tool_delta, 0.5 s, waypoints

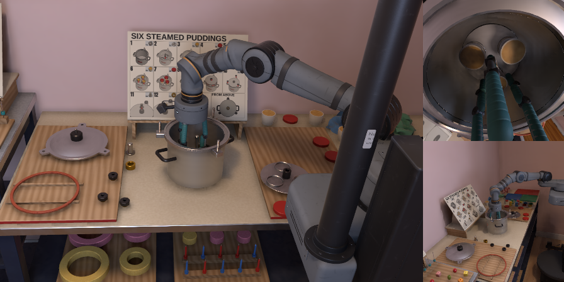R -18 797 1163, 0 100 0, 62 0 -79, 61. Base. Camera 864, 4 54 84, 100 -7 0

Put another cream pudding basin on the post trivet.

R500500505500500500496 B500500500
